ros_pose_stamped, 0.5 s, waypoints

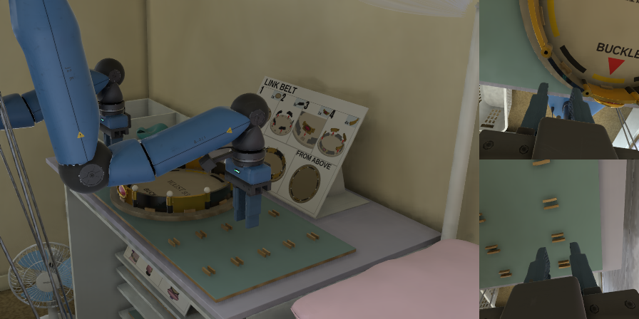R 437 -286 112, 0 0 -100, 0 -100 0, 30. L 358 204 104, 0 -1 -100, 0 -100 1, 30. Base. Camera -214 -1191 648, 54 77 -34, 82 -57 2
right_pose: {position: {x: 0.4366, y: -0.2858, z: 0.1121}, orientation: {x: -1.000, y: 0.001, z: 0.000, w: 0.001}}
right_gripper: {position: 0.0298}
left_pose: {position: {x: 0.3584, y: 0.2036, z: 0.1043}, orientation: {x: 1.000, y: 0.000, z: -0.001, w: 0.003}}
left_gripper: {position: 0.0302}
base: {forward: 0.0000, left: 0.0000, turn_left: 0.000}

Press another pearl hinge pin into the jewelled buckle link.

right_pose: {position: {x: 0.4367, y: -0.2858, z: 0.1120}, orientation: {x: -1.000, y: 0.001, z: 0.001, w: 0.001}}
left_pose: {position: {x: 0.3701, y: 0.3721, z: 0.0933}, orientation: {x: 1.000, y: 0.000, z: 0.000, w: -0.001}}
